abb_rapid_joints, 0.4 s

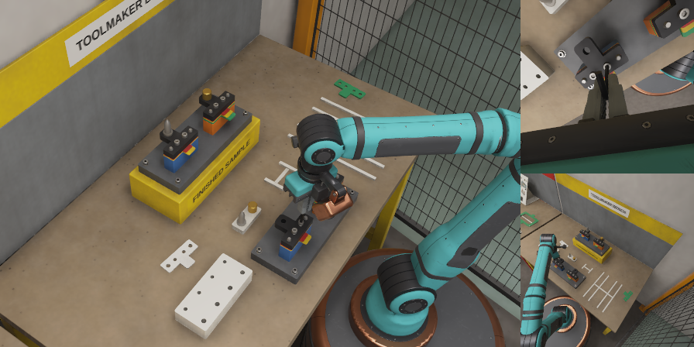R joints -31 -26 116 -1 89 -118, 348 167 166, 2 -1 -100, -52 -86 0, 6. Camera 147 1043 1292, 22 -62 -76, -91 -41 7
MoveAbsJ [-31.1,-25.9,115.9,-1.3,89.3,-117.9], vmax, fine, tool0;
g_MoveTo 5.6;

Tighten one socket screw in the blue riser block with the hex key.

MoveAbsJ [-31.1,-25.9,116.2,-1.2,89.0,-117.9], vmax, fine, tool0;
g_MoveTo 0.0;
